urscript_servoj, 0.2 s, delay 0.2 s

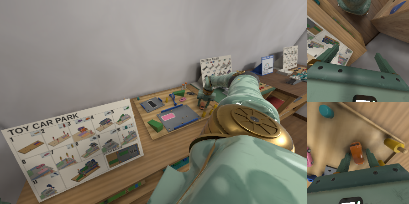R joints 102 96 -132 47 -81 73 2, 191 -787 23, -1 0 -100, -98 -18 1, 47. L joints 125 40 -98 124 143 -105 115, 387 138 263, -1 -1 -100, -1 100 -1, 110. Torso joints 276. Base. Head -54 39. Camera 142 -70 543, 46 -63 -62, -81 -59 0
servoj([1.7812, 1.6754, -2.3095, 0.8143, -1.4134, 1.2777, 0.0434]) # right
rq_move(147) # right
servoj([2.1763, 0.6997, -1.7071, 2.1567, 2.5033, -1.8240, 2.0062]) # left
rq_move(0) # left
set_torso([0.276])
set_base([0.000, 0.000, 0.0000])
set_head([-0.9413, 0.6721])

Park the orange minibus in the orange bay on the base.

servoj([1.7810, 1.6838, -2.2971, 0.8272, -1.4268, 1.2697, 0.0554]) # right
rq_move(211) # right
set_base([0.000, 0.000, -0.0002])
